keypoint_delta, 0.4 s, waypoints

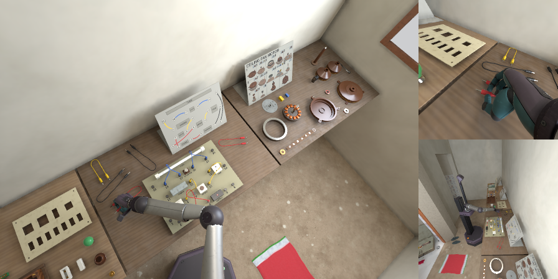R -362 1297 143, -30 90 -32, -73 0 68, 0, tips 17 35 106, 19 56 108, 6 44 65, -10 43 58, -22 41 53. Base. Camera 1323, 8 91 40, 100 -9 0

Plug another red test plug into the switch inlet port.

R499495501500501499500501499t500506498i501494497m500501499r499501499l500501499 B500500500
